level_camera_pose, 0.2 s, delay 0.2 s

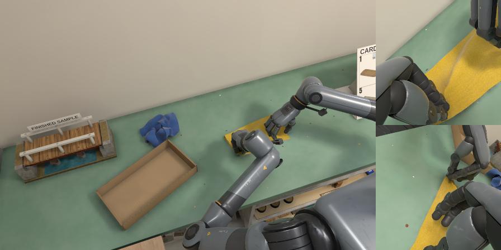R 307 985 743, -1 100 0, -93 -1 -36, 41, tips 16 18 124, 26 76 125, 6 76 125, -15 76 121. L 153 991 675, -1 100 2, 30 2 -95, 0, tips 15 -39 124, 23 -46 123, 6 -53 125, -13 -48 121. Camera 1027, -5 77 63, 100 7 0
R577746436499600500407499464041t500500500i500500500m500500500r500500500 L538748419499600502530502405000t500500500i500500500m500500500r500500500

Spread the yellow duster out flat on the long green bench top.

R577750436499600500407499463041 Lt504481493i499507497m500505498
